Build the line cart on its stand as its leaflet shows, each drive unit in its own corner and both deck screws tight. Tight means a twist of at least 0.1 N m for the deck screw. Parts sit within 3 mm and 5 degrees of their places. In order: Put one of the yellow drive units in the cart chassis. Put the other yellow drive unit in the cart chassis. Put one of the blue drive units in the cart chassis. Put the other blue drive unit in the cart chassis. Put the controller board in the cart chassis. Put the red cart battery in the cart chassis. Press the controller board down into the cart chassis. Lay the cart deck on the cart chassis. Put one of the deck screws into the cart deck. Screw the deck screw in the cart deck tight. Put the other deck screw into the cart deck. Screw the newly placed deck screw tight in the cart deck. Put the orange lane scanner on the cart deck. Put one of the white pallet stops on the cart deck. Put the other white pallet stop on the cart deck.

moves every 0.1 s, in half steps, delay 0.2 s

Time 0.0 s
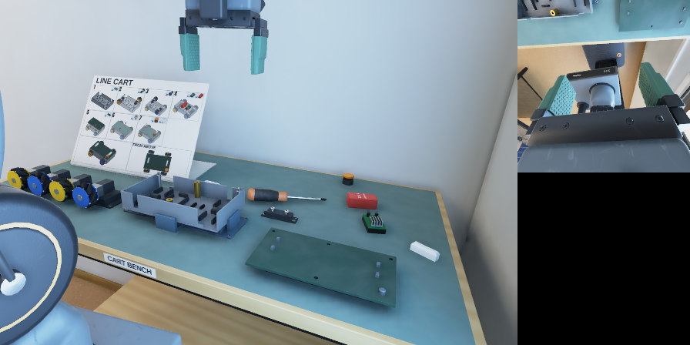C520 R486502382500600500597500474094e447452306

hold
B505500500
B518500500
B533500500
B544500500
B548500500
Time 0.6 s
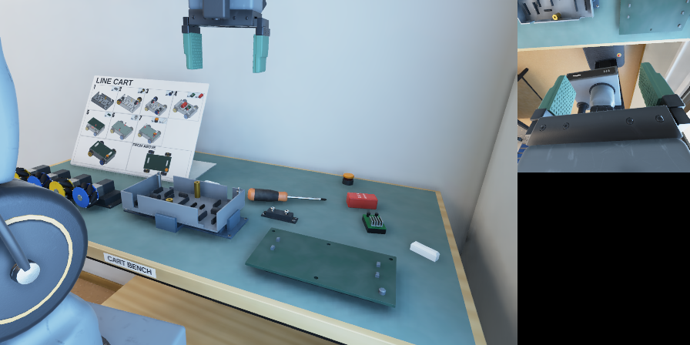C520 R488502389500600500597500474094e449452314

B545500501
B535500501
B520500500
hold
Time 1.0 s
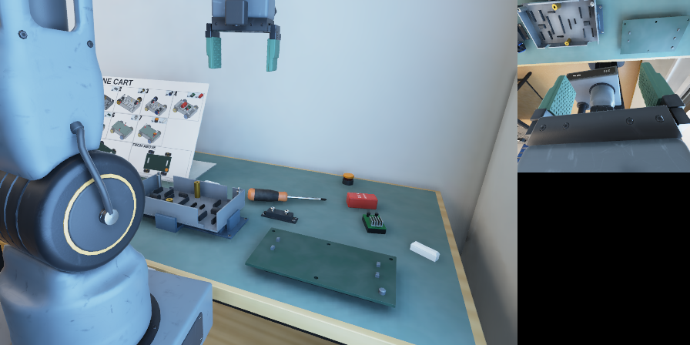C520 R493503408500600500597500474094e454452332

hold
hold
hold
hold
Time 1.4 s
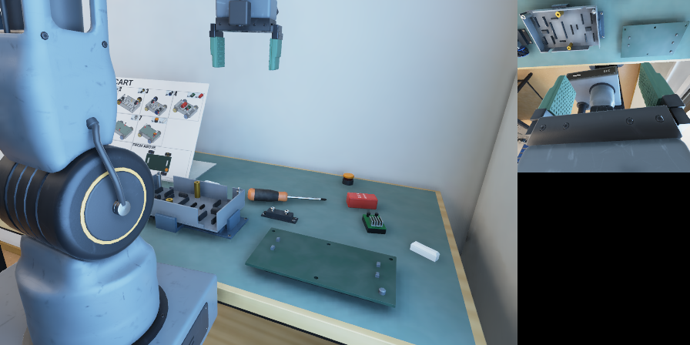C520 R493502409500600500597500474094e455452334

hold
R488512500500502500500
R472528498
R454542496500504500500
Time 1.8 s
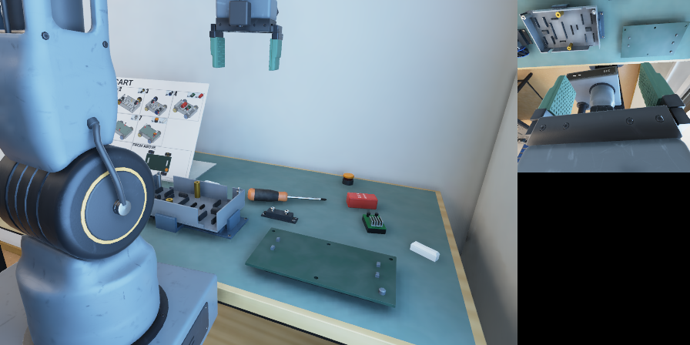C520 R493503409500600500596500474094e455452334

R442552497500506500500
R438558498500506500500
R438558498500506500500
R438558496500506500500
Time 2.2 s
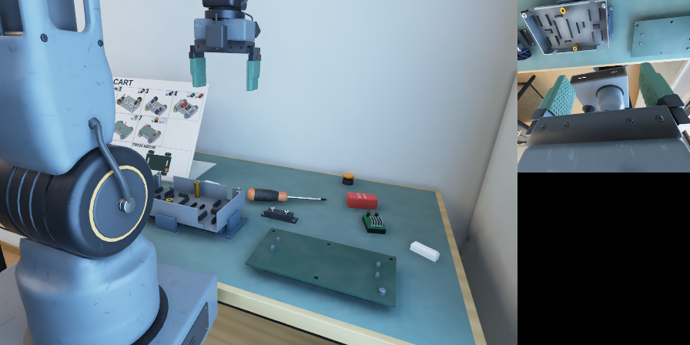C520 R480515408500600500595500470094e453452329

R436558496500506502500
R436558496502506502500
R440556496502506500500
R452544496500506500500
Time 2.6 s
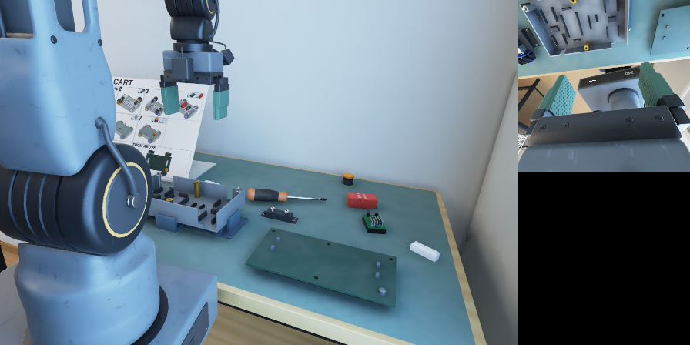C520 R466528408500600500594500465094e453452328

R466532498500504502500
R482516498
R494504499
hold
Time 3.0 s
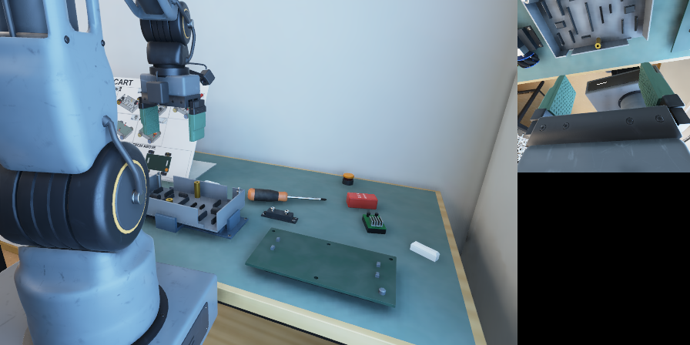C520 R458535407500600500593500462094e453452329

hold
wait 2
R483506508500500500460
R461510517500500500460
R438514528500500500460
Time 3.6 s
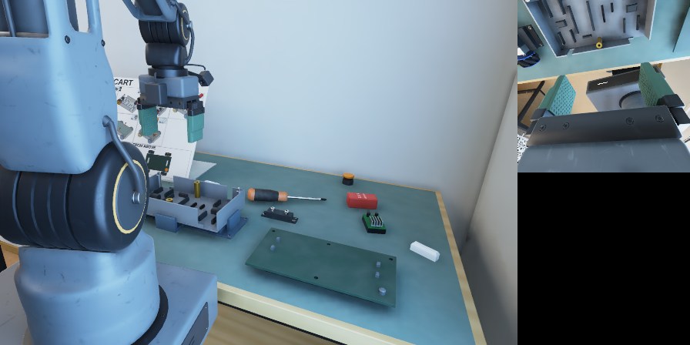C520 R458535407500600500593500462094e453452330

R421518534500500500460
R415520535500500500464
R413520535
R413520535
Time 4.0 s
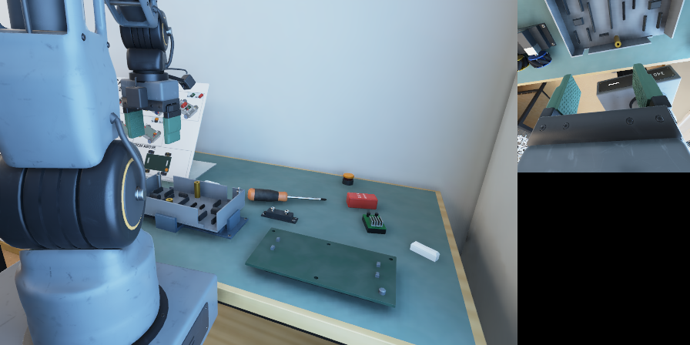C520 R443539414500600500593500462068e452453339

R413520535
R413518535
R413518535
R415518537
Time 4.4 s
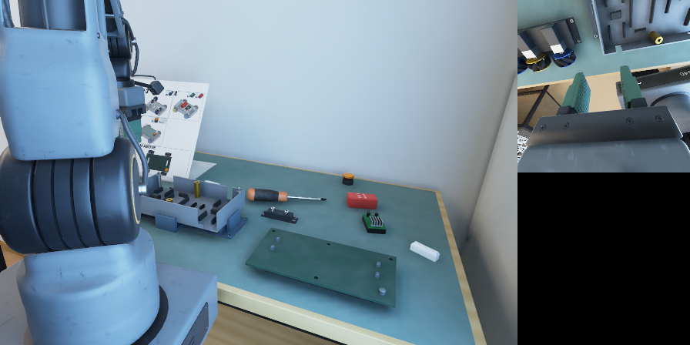C520 R424543421501600500593499462045e446455351

R415520537
R415520535
R415518535
R413518535
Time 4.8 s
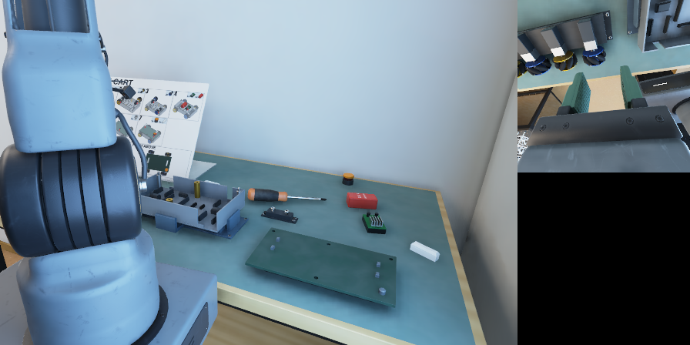C520 R405548429501600500593499462045e437461363

R413520535
R413520537
R415518537
R415518537
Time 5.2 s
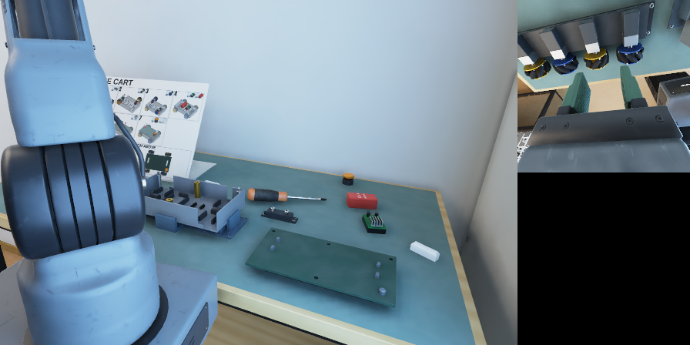C520 R385552437501600500593499462045e426470373

R415518537
R413518537
R417518536
R434516528
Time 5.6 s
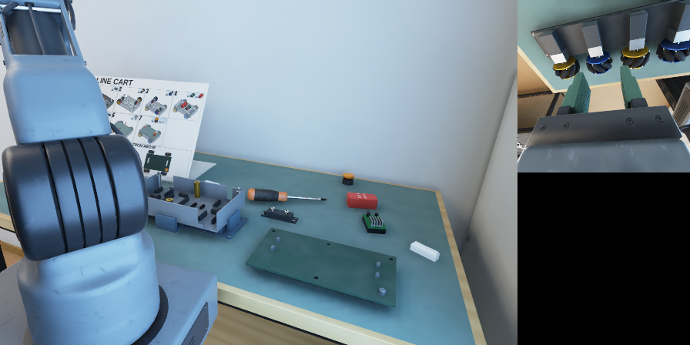C520 R366556445500600500593499462045e414486382

R453512520
R476506511
R493502505
hold
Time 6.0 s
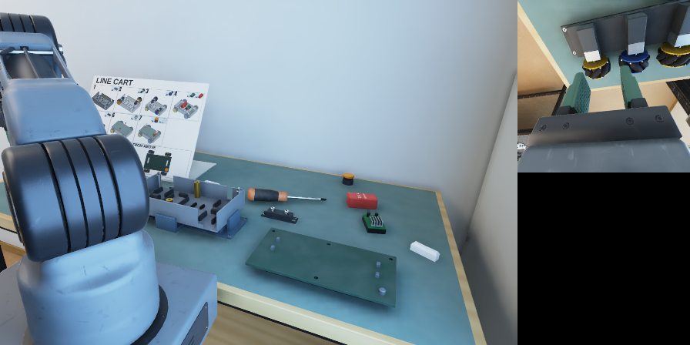C520 R353559451500600500593499462045e407500386

hold
R501510508
R500522516
R501536524
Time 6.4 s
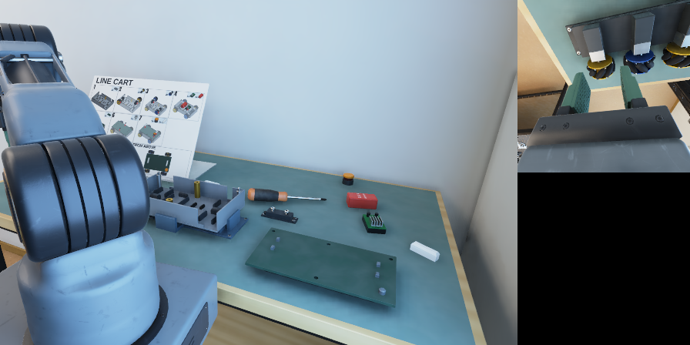C520 R353559451500600500593500462045e407501387

R501544526
R501552520
R500554514
R499546506
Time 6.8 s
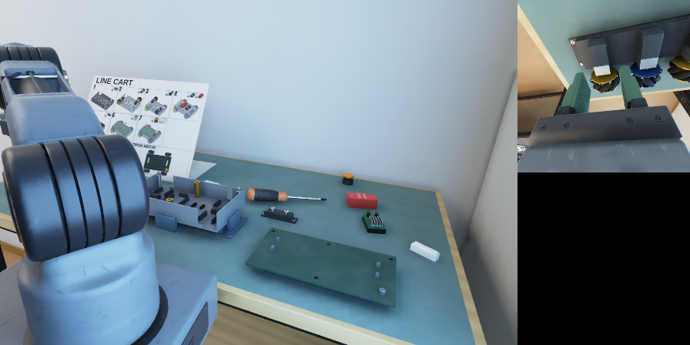C520 R353568456500600500593500462045e406513391

R500532502
R500516500500502500500
hold
hold
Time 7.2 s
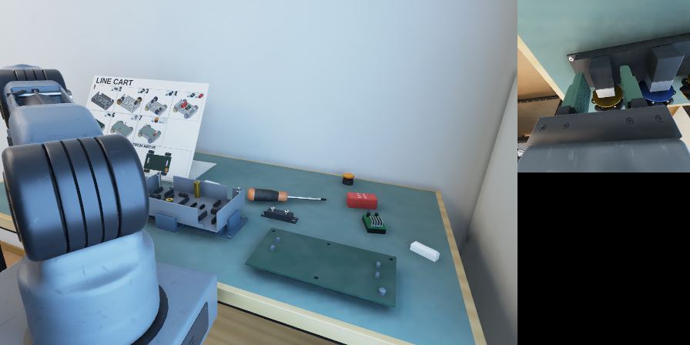C520 R353577457500600500593500462045e405518392

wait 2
R500500500500500500460
R500500500500500500460
R500500500500500500460
hold
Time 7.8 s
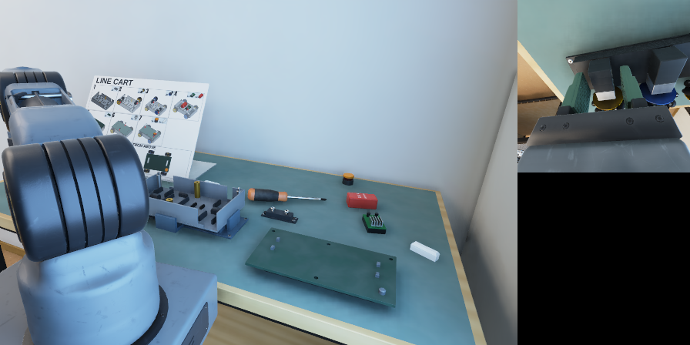C520 R353577458500600500592500462045e405518392

R500500500500500500461
hold
hold
hold
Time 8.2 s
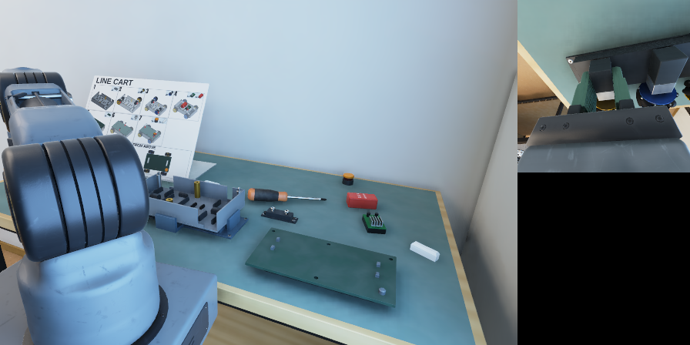C520 R353577458500600500592500462026e405518392

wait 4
R502480498
R502456496
R507430493
R513420490
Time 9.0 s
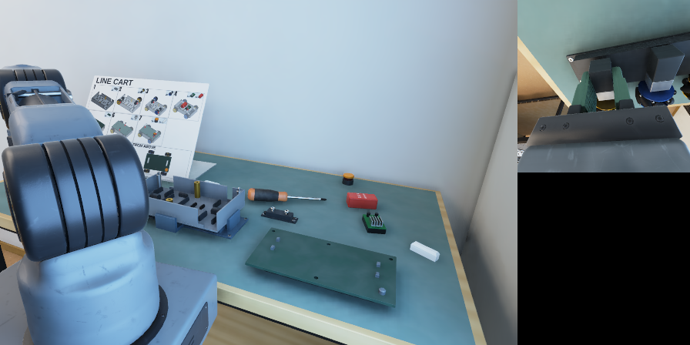C520 R353572457500600500592500462025e405515391

R533432482
R554456475
R571476469
R579490466
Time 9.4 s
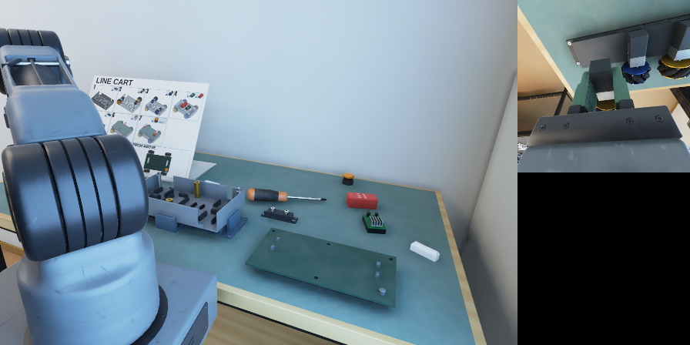C520 R360559454500600500592500462025e411496387

R584496462
R586498461
R586498461
R585498463
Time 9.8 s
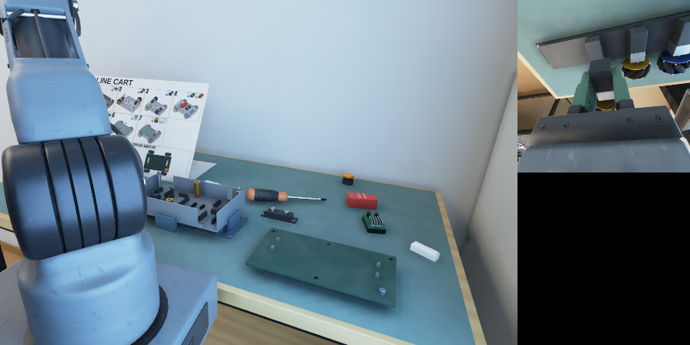C520 R378558445500600500592500462025e422477379

R585498465
R583496464
R584496462
R584496462500498500500
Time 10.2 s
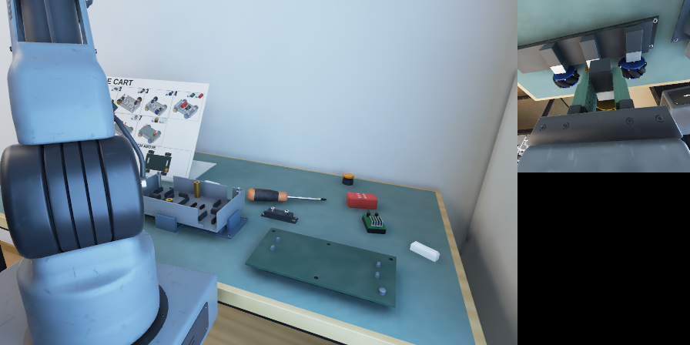C520 R397557437500600500592500462025e432467371

R583496464
R583498464
R585498465
R585498465
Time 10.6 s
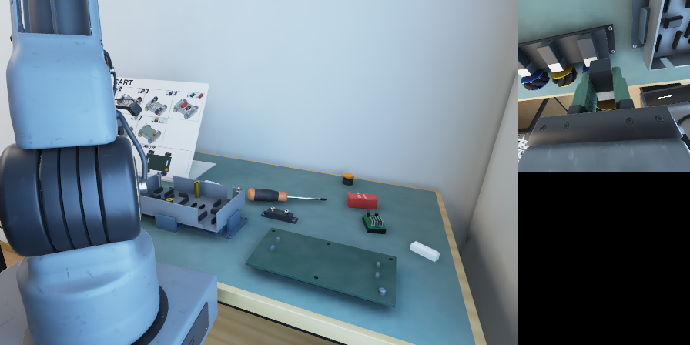C520 R415557429499600501593501462025e441460363

R583502464
R581506466
R558518475
R528534489
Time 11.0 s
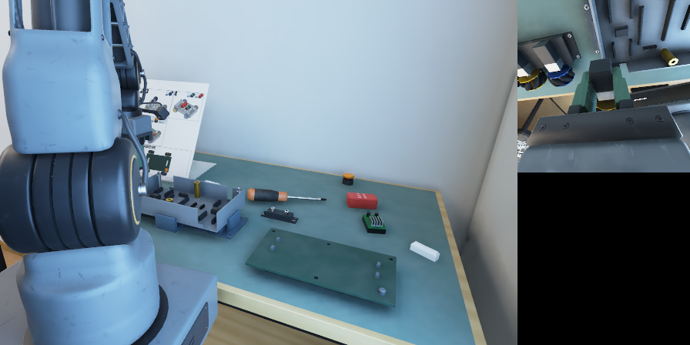C520 R434558421499600500593501462025e448456355

R506530499
hold
hold
R500498500
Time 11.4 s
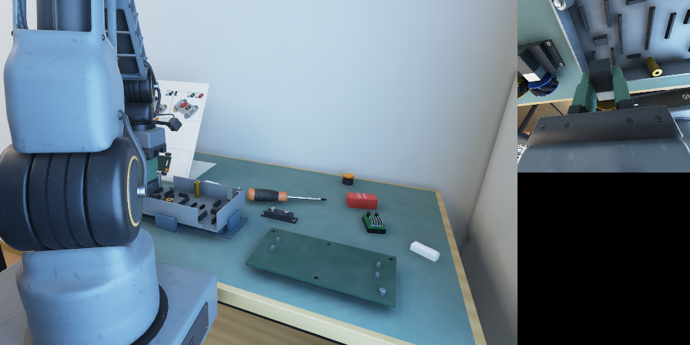C520 R437563419500600500593500462025e449457357

hold
hold
R500500500
R500504500
R500508500
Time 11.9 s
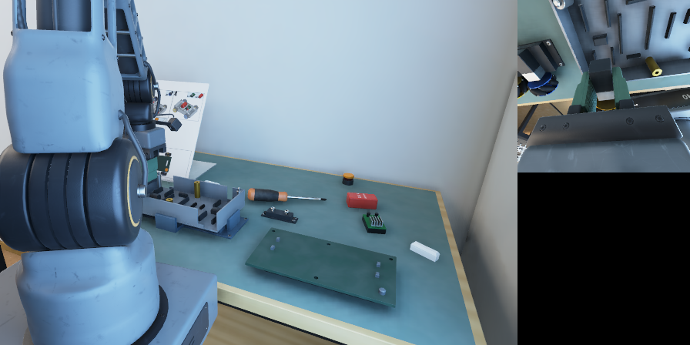C520 R437563419500600500593500462025e449457357

R500510500
R500510500
R500508500
R500508500
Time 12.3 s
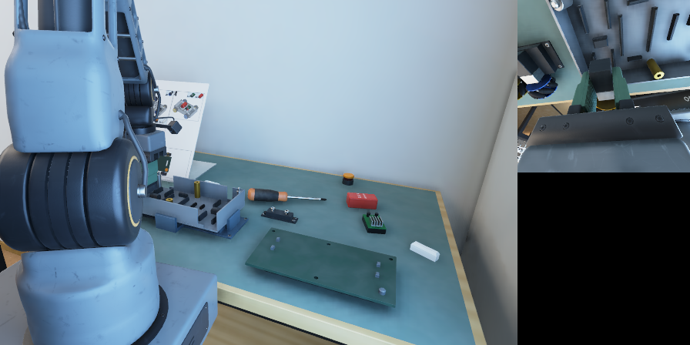C520 R437565419500600500593500462025e448457359

R500508500
R500510500
R500510498
R502510498
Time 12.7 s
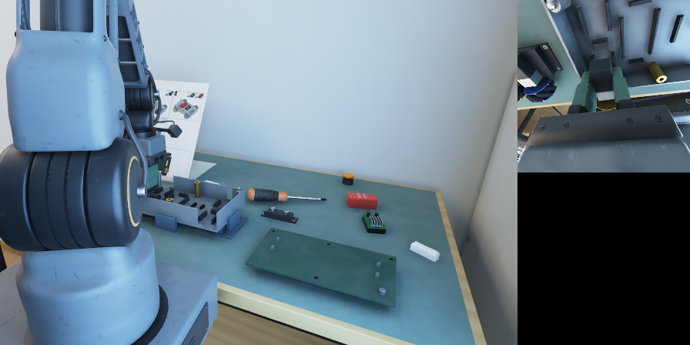C520 R437567420500600500593500462025e448458360

R500510500
R500510500
R500508498
R500510498
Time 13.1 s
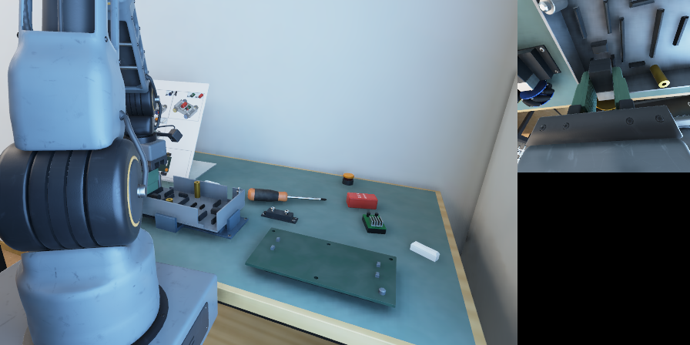C520 R437570419500600500593500462025e448459362

R500510500
R500510500
R500508500
R500508500
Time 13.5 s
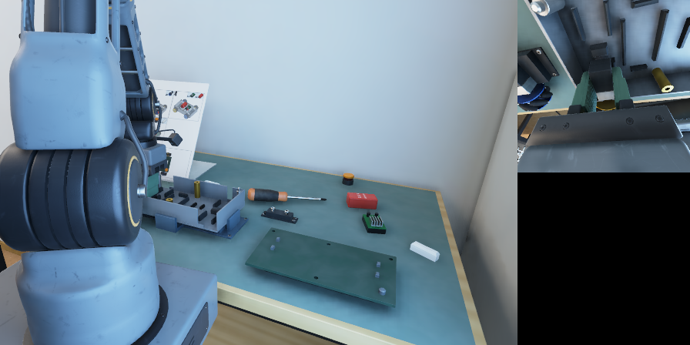C520 R438572419500600500593500462025e447460363

R500510500
R500510500
R500510500
R500508500
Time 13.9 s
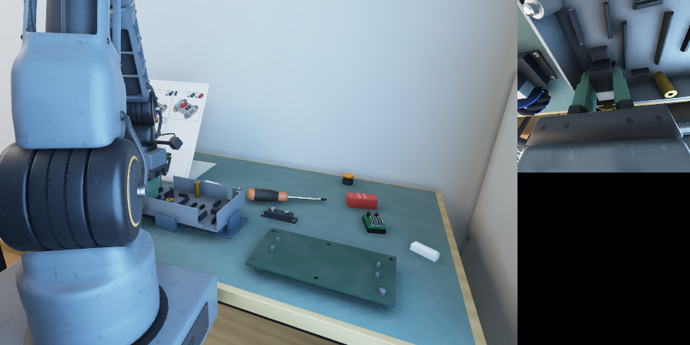C520 R438575419500600500593500462025e447460365

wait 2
R500504500
R500506500
R500508500
R500512500
R500514500
R500516500
hold
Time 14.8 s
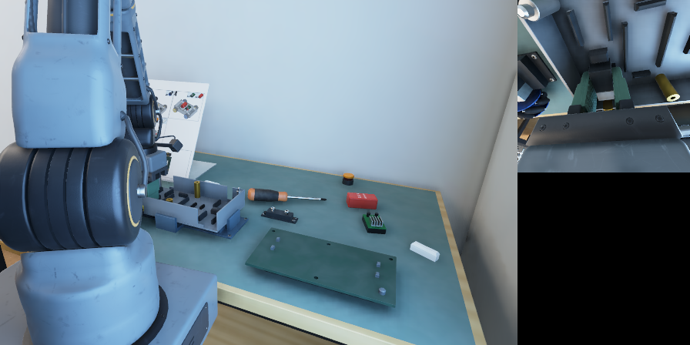C520 R438576419500600500593500462025e447461366

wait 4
R500512500
R500510500
R500506500
R500502500
R500498500
R500494500
hold
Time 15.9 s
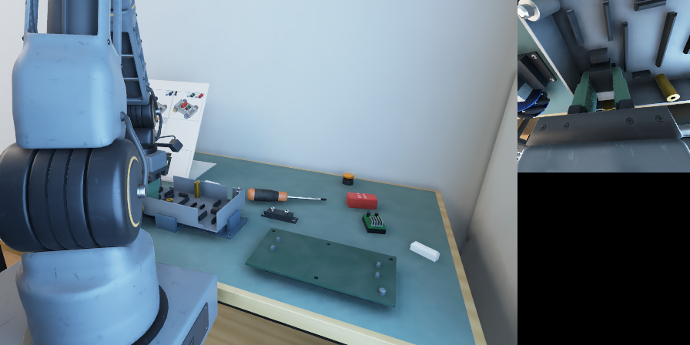C520 R438576419500600500593500462025e447461366

hold
hold
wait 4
R500492500
R500486500
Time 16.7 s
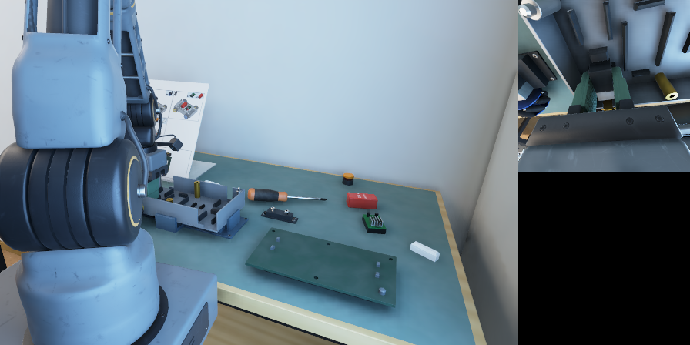C520 R438575419500600500593500462025e447460365

R500484498
R498486498
R498490500
hold
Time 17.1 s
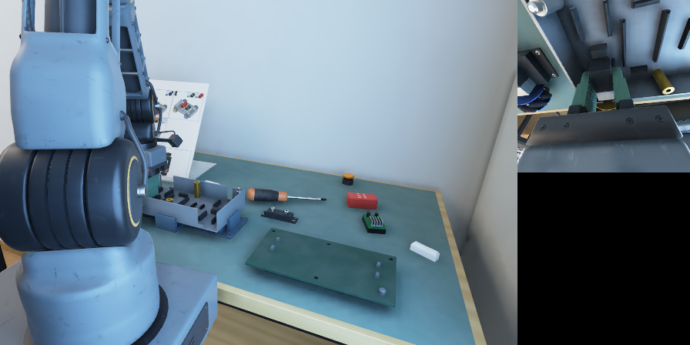C520 R437572419500600500593500462025e448459363

hold
hold
R502502500
R502504500
R500504500
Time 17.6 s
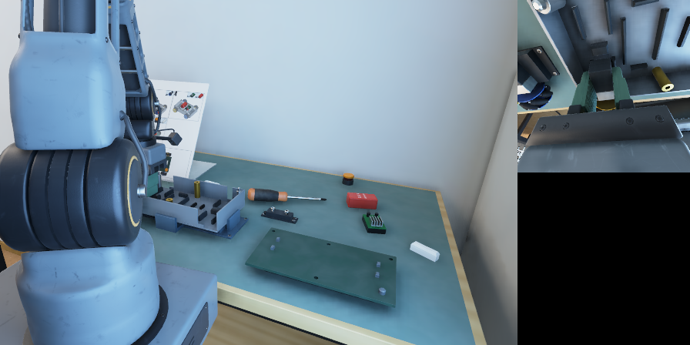C520 R437572419500600500593500462025e448459363

hold
R500502498
R500504498
R500504500
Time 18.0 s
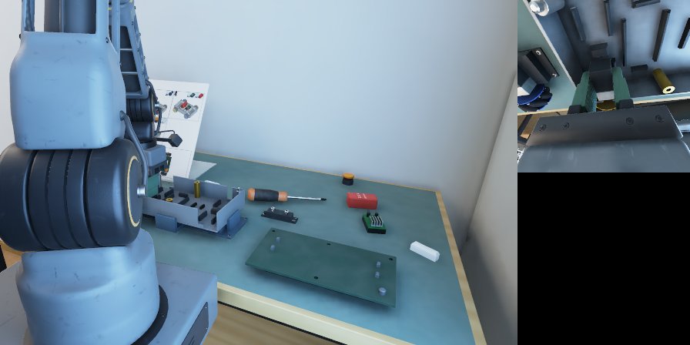C520 R437573419500600500593500462025e447460363

R500504500
R500504500
R500498500
hold
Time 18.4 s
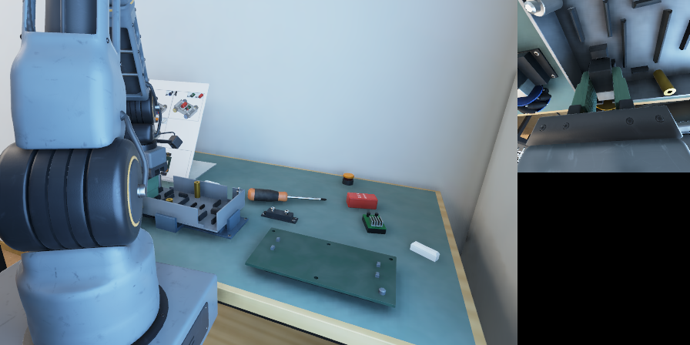C520 R437574419500600500593500462025e447460364

hold
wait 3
R500502500
R500504500
hold
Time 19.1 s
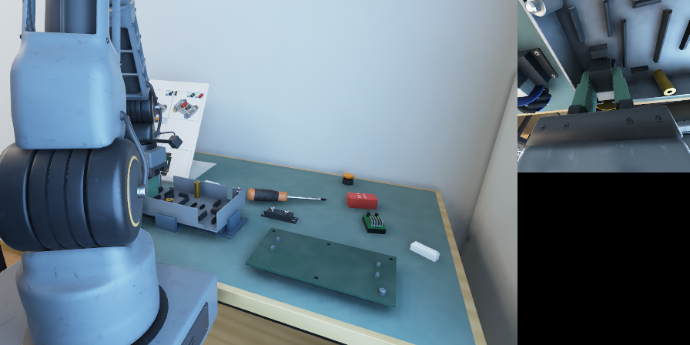C520 R437573419500600500593500462025e447460364

hold
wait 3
R500502500
R500504500
hold
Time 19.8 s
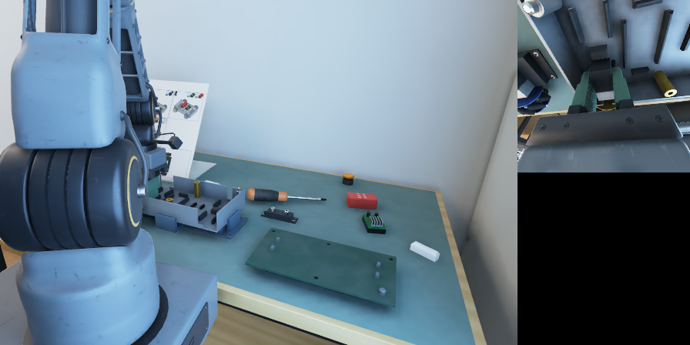C520 R437574419500600500593500462025e447460365

hold
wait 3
R500502500
R500504500
hold
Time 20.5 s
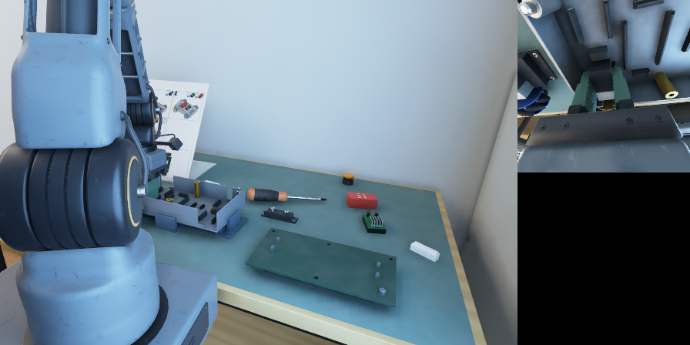C520 R437575419500600500593500462025e447460365

hold
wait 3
R500502500
hold
R500502500
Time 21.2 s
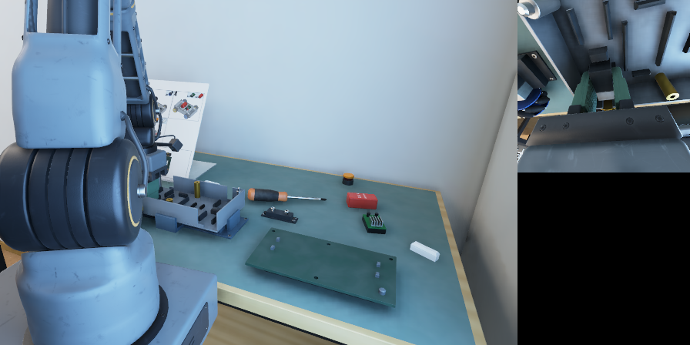C520 R437575419500600500593500462025e447461366

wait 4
R500502500
R500504500
R498508500
R498512500
R498514500
R500518500
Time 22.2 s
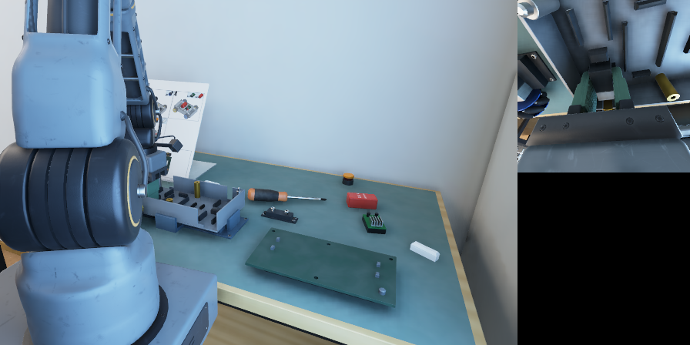C520 R437576419500600500593500462025e447461366

R500522500
R500524500
R500526500
R500528500
hold
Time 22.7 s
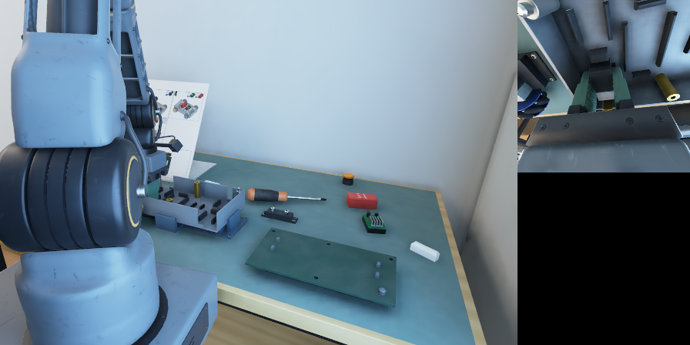C520 R437576419500600500593500462025e447461366

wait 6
R500526500
R500524500
R500520500
R500518500
R500514500
R500510500
R500506502
R500502502
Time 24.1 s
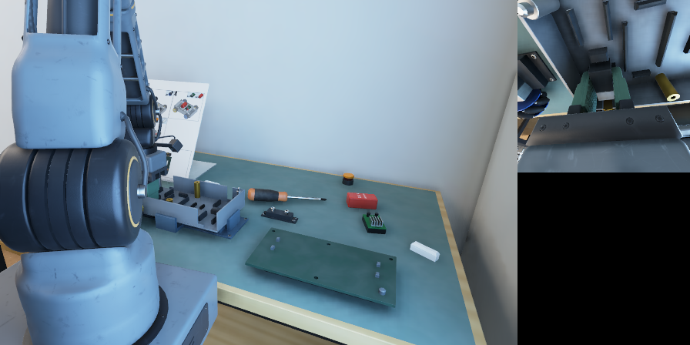C520 R437576419500600500593500462025e447461366

R500500502
hold
R500498500
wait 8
R500502500500500500515
R500502500500500500507
R500502500
hold
hold
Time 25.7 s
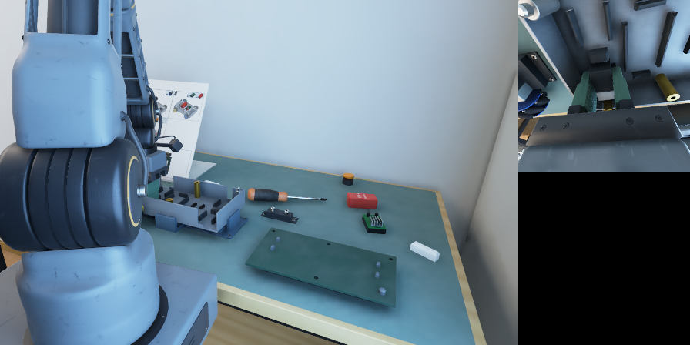C520 R437576419500600500593500462026e447461366

hold
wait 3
R500484500
R500466500
R498446500
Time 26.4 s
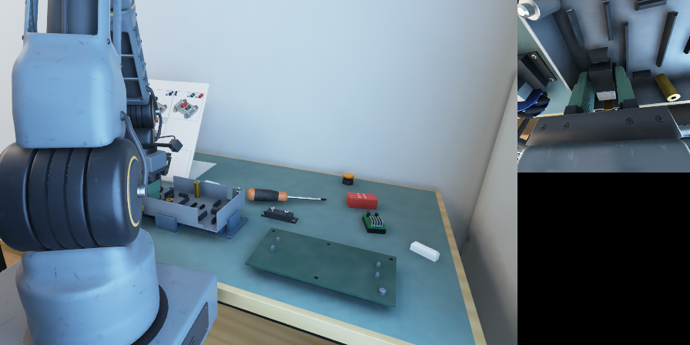C520 R437575419500600500593500462032e447460365

R496438501500496500500
R489450507500480500500
R482472512500462500500
R476488515498452500500
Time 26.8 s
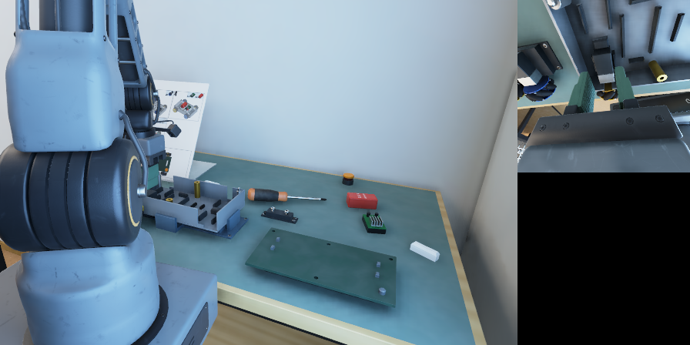C520 R437563419500600501594500466032e448457357

R472492515498446500500
R470492514500444500500
R470492516502446500500
R470492516500446500500
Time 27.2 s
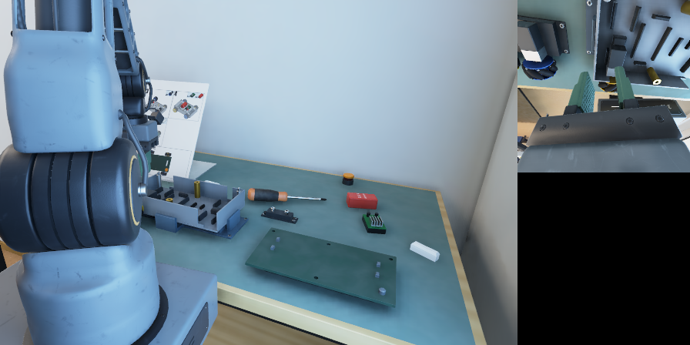C520 R431560423500600499600500503032e446458359

R472494515500446500500
R470494514500446500500
R470494514500446500500
R470496514500444500500
